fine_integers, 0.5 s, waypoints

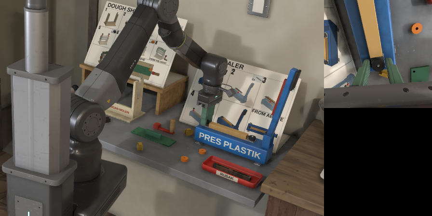R 571 -290 83, 0 0 -100, -95 31 0, 32. Base. Camera -1113 -569 866, 88 24 -40, 30 -95 10
57062,-29047,8300,18380,-25460,-62,3214,0,0,0

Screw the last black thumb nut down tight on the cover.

57008,-28922,8298,25818,-17967,-45,1314,2,8,2
